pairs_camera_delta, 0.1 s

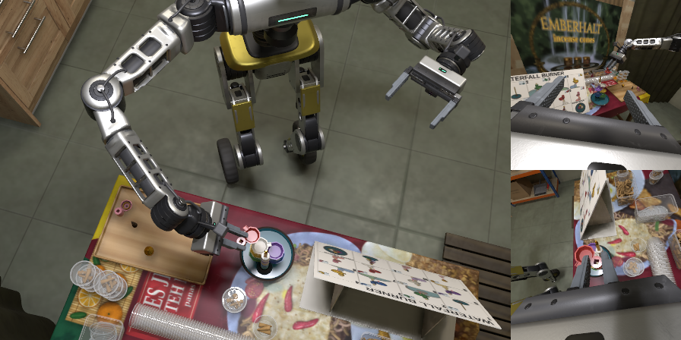R -34 166 1104, 68 38 63, -17 92 -37, 20. L 356 -140 1075, -68 72 -16, -71 -59 38, 110. Camera 2070, 0 -38 -93

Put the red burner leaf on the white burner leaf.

R: position x=+7 y=+10 z=-1 rotation rx=-0.2 ry=-3.8 rz=-8.2 grip=-20 | L: position x=+0 y=+0 z=+0
